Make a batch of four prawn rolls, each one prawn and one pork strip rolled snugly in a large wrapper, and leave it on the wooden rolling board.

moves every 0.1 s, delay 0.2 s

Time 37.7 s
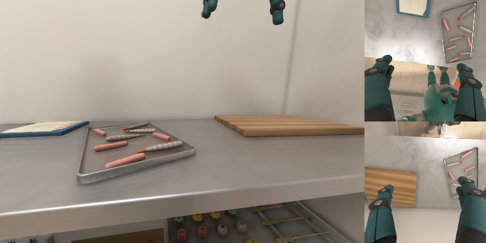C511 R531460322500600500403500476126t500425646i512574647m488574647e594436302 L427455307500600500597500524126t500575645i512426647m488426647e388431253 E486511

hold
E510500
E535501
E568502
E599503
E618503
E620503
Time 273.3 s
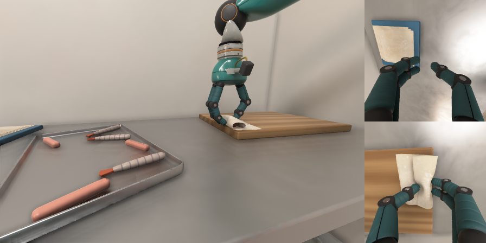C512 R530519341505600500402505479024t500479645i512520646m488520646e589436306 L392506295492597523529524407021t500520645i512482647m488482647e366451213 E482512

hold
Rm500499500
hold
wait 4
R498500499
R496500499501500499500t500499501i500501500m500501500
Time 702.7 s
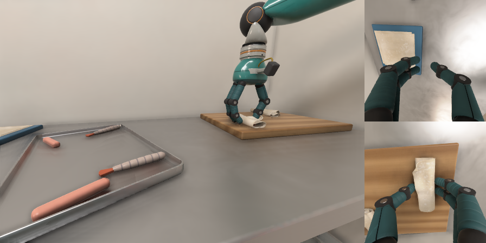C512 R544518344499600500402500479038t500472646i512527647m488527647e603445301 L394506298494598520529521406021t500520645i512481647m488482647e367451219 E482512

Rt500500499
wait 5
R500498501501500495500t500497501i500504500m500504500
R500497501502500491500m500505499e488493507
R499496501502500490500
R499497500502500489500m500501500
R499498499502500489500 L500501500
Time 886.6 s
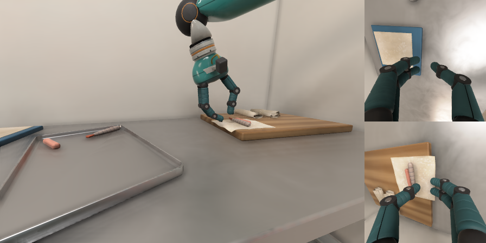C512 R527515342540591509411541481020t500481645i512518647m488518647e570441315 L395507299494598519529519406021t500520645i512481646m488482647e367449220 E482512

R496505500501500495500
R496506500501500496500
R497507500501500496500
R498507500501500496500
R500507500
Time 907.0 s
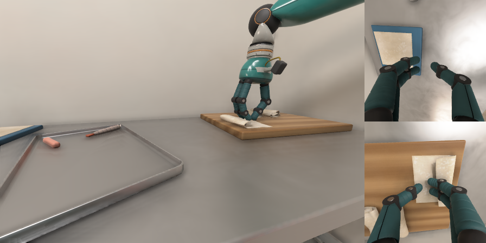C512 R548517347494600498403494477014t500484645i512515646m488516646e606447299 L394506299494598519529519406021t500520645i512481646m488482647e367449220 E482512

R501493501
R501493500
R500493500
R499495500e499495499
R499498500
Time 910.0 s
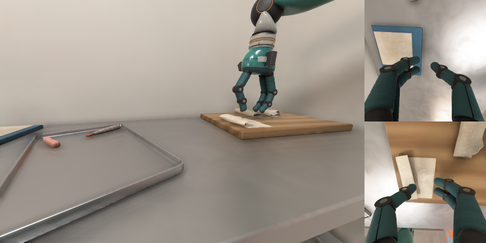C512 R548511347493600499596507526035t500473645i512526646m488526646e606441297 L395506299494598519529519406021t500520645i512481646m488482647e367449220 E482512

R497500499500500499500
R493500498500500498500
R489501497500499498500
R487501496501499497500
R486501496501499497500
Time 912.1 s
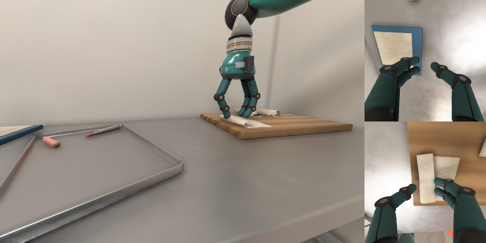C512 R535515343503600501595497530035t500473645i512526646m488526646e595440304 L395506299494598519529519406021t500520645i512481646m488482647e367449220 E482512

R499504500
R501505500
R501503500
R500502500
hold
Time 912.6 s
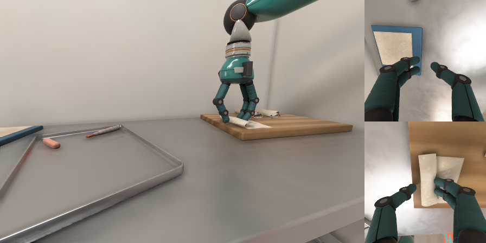C512 R535518343503600501595497530035t500473645i512526646m488526646e595440305 L395507299494598519529519406021t500520645i512481646m488482647e367449220 E482512

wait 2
R501501500t500504500i500495500m500496500
R502501500
Rm500496500
R501500500t500504500i500496500m500496500
Rt500502500i500498500m500498500
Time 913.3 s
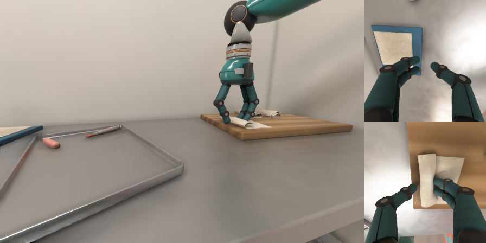C512 R536519343503600501595497530030t500476645i512523646m488524646e595440305 L395507299494598519529519406021t500520645i512481646m488482647e367449220 E482512

Ri500498500m500498500
R500500501t500501500i500498500
Rm500498500
Ri500499500m500499500
Rt500502500i500498500m500498500
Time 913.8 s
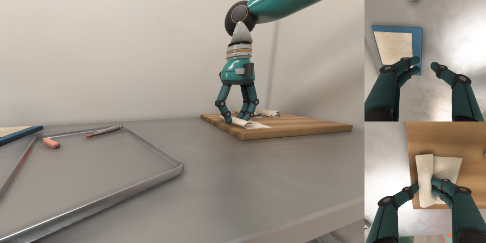C512 R536519343503600501595497530024t500479645i512519646m488520646e595440304 L395507299494598519529519406021t500520645i512481646m488482647e367449220 E482512

hold
hold
R501500500500498500500
R501500500500495500500t500502499i500498499m500498499
R503500501500492500500
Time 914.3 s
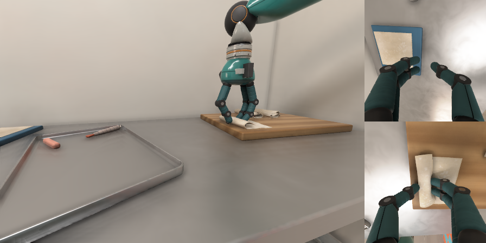C512 R536518343503600501595497530022t500480645i512518647m488519647e595440304 L395507299494598519529519406021t500520645i512481646m488482647e367449220 E482512

R504500501500490500500t500502500m500498500
R506500502500487500500
R507500502499485500500
R507500502499483500500
R507500502499482499500
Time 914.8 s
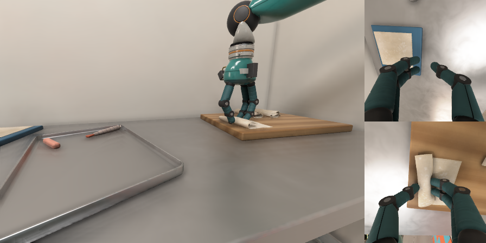C512 R538518344503600501589497545021t500480645i512518646m488518646e597441304 L395507299494598519529519406021t500520645i512481646m488482647e367449220 E482512

R506500502500482499500i500499500
R505500502500482500500
R505500501499482500500
R504500501499481500500t500501500m500499500e501499498
R502500501499477500500
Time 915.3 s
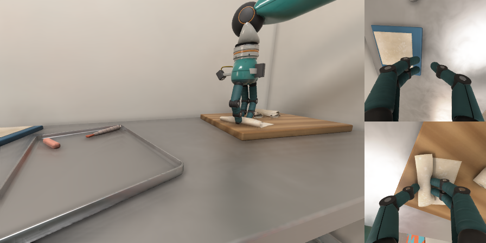C512 R541518345503600501566497575021t500480646i512518646m488518647e599443303 L395507299494598519529519406021t500520645i512481646m488482647e367449220 E482512

R501500500499472500500
R500500500499469500500
R500500500499468499500
R500500500499468499500e500499500
R500501500499468500500
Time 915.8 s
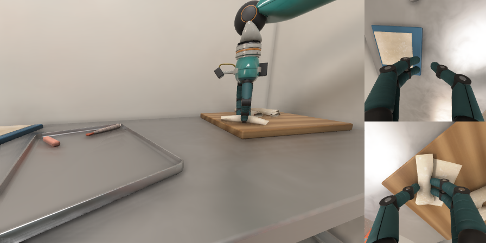C512 R542517345503600501528499596021t500480646i512518646m488518647e600442302 L395506299494598519529519406021t500520645i512481646m488482647e367449220 E482512

R500501500499468500500
R500501501499468500500
R500501501499469500500
R500501500499469500500e500499500
R500501500499468499500
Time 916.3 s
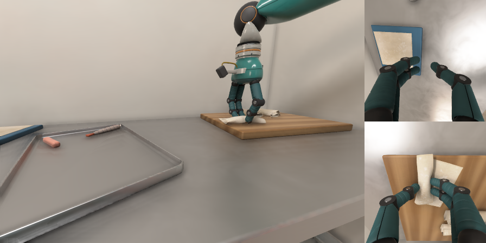C512 R542518345503600501467500594020t500480646i512518646m488518647e600443303 L394506299494598519529519406021t500520645i512481646m488482647e367449220 E482512

R499500500500468499500
R500501500499468500500
R500501500499469500500
R500501500499469500500
R501501500499468500500e499499500
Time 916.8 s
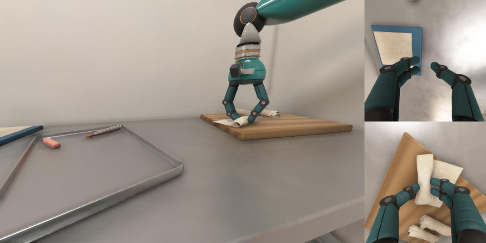C512 R542518345503600501415502553020t500480646i512518646m488518647e600445303 L395507299494598519529519406021t500520645i512481646m488482647e367449220 E482512

R501501500499468500500
R500500500499468499500
R500500500499469499500
R500500500499469500500
R500500500499470500500
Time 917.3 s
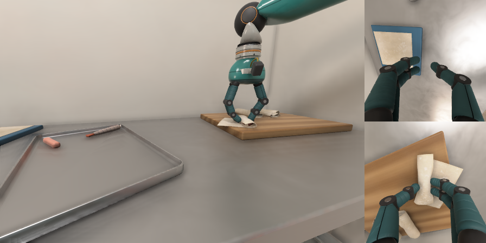C512 R542518345503600501400503495021t500480646i512518646m488518647e601445303 L395506299494598519529519406021t500520645i512481646m488482647e367449220 E482512

R500501500499473500500
R500500500500479500500e499498500
R500500501500485500500
R500500501500492500500
hold
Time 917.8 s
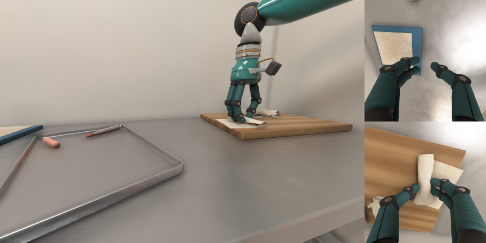C512 R542518345503600501414503449021t500480646i512518646m488518647e601445303 L395506299494598519529519406021t500520645i512481646m488482647e367449220 E482512

R500500500
R500500500500500500500
hold
R500500500500504500500
R499500500500508500500
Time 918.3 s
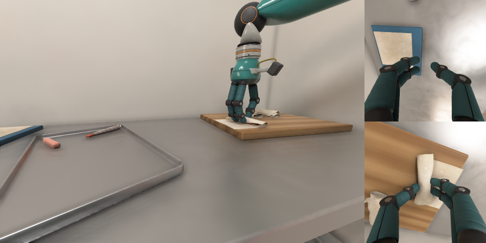C512 R542518345503600501417503445020t500480646i512518646m488518647e601446303 L395507299494598519529519406021t500520645i512481646m488482647e367449220 E482512

R498500500500512500500
R498500499500514500500
R497500499501515500500
R496500499501514500500
R496500499500511500500
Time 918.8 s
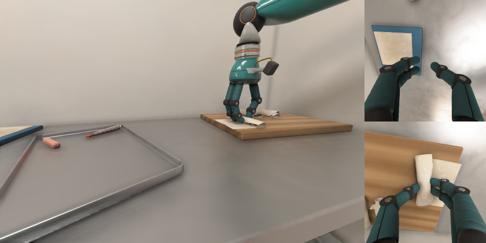C512 R542518345503600501406504465020t500480646i512517646m488518647e600446303 L395507299494598519529519406021t500520645i512481646m488482647e367449220 E482512

R496500499500509500500
R495500499500506501500
R495500499500503501500
R496501499500502500500
R497501499
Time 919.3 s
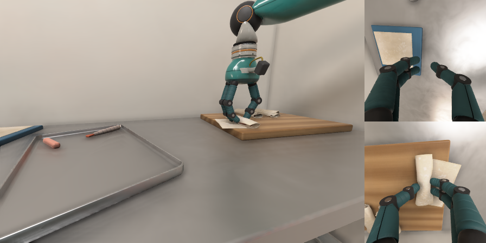C512 R539518345503600501402503479020t500480646i512517646m488518647e599446304 L395507299494598519529519406021t500520645i512481646m488482647e367449220 E482512

R498500500
R498500500
hold
hold
hold
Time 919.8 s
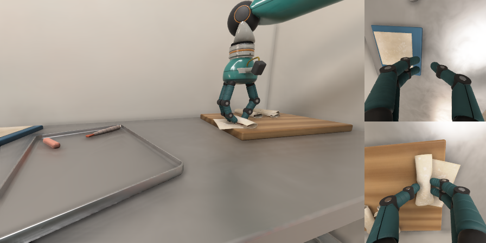C512 R538518344503600501402503480020t500480646i512517646m488518647e598446305 L395507299494598519529519406021t500520645i512481646m488482647e367449220 E482512

R500501500500497500500
R500501500500494500500
R500500500500491500500
R501500500500490500500e499497499
R501500501499491500500
R501499501499493500500
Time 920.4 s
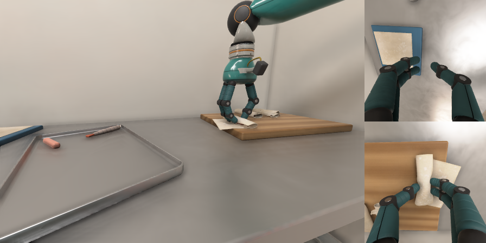C512 R538518344503600501405503470020t500480646i512517646m488518647e598445304 L395507299494598519529519406021t500520645i512481646m488482647e367450220 E482512

R501500500500496500500
hold
R500500500
hold
hold
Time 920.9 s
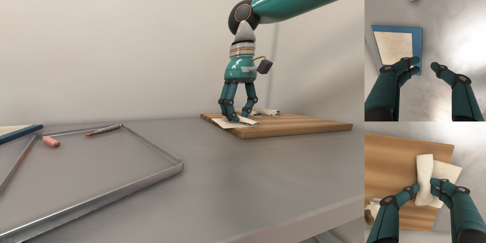C512 R538517345503600501408503462020t500480646i512517646m488518647e598444304 L394506299494598519529519406021t500520645i512481646m488482647e367449220 E482512

hold
Rt500497500i500504501m500504500
Rt500492500i500509500m500509500
Rt500490500i500511500m500511500
hold
hold
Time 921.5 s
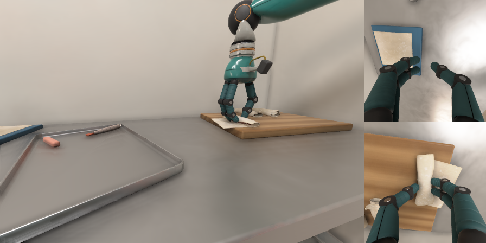C512 R538517345503600501407503462030t500476646i512522647m488523647e598445304 L394506299494598519529519406021t500520645i512481646m488482647e367449220 E482512

hold
hold
hold
hold
R500499500
R500498500
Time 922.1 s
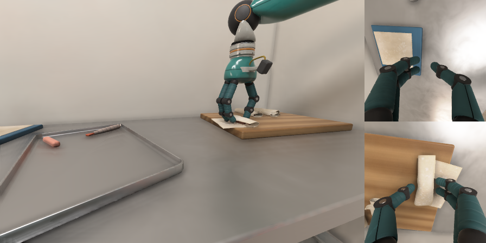C512 R538517345503600501407503462042t500470646i512529647m488529647e598445304 L394506299494598519529519406021t500520645i512481646m488482647e367449220 E482512

R500497500
R501496500
R501495500
R500494500
R499493501
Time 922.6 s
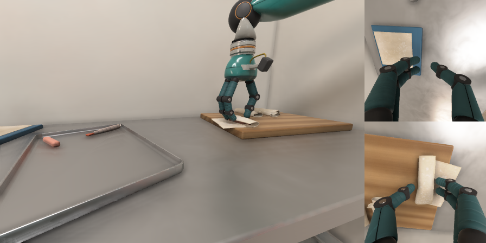C512 R539516345503600501407503462042t500470646i512529647m488529647e599444304 L395506299494598519529519406021t500520645i512481646m488482647e367449220 E482512

R499493501
R500493500
R500495500
R500497500
hold
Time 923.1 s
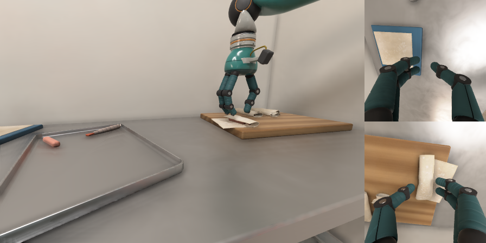C512 R538512345503600501407503462042t500470646i512529647m488529647e599443304 L395506299494598519529519406021t500520645i512481646m488482647e367449220 E482512

hold
R497499501501501498500t500503500i500498500m500497500
R493499502502503495500t500512500i500489500m500489500
R488499503503506492500t500505499i500497500m500497500
R485499503504508490500t500513496i500490498m500490498
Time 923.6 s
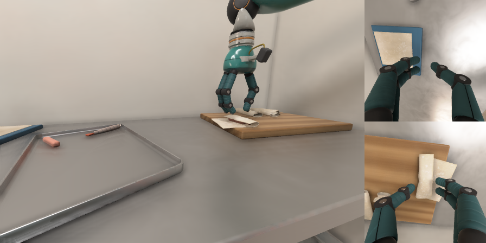C512 R537511345507600502407507464036t500473646i512526647m488526647e596443305 L395506299494598519529519406021t500520645i512481646m488482647e367449220 E482512

R484498502504509488500t500504500i500495500m500495500
R484498500504509487500t500509498i500493498m500492498
R484500500503509487500t500499502i500499501m500499501
R484503499503509487500t500504499i500496499m500495499e460496511
R485506499502508487500t500511495i500490497m500490497
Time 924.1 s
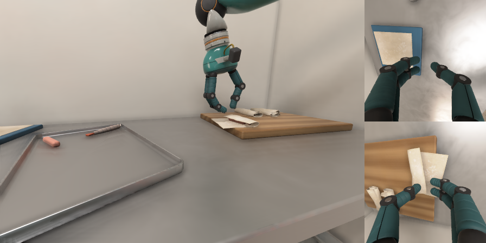C512 R530510346527596506406528479016t500484644i512517645m488517646e583440311 L395506299494598519529519406021t500520645i512481646m488482647e367449220 E482512

R486508499502507487500t500498501i500500501m500500501
R489512498501505489500
R492512498501504492500m500506502
R496510499501502494500
R498508500
